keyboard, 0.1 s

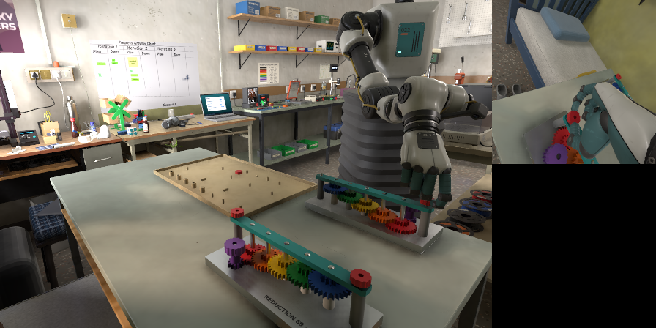R 342 252 520, -2 100 0, -28 0 -96, 8, tips 12 32 108, 23 64 109, 6 45 71, -10 42 62, -21 40 56. Base. Camera 1160, -1 30 95, 100 3 0

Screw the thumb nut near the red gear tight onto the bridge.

> f1 x8 thumb 3 -1 0
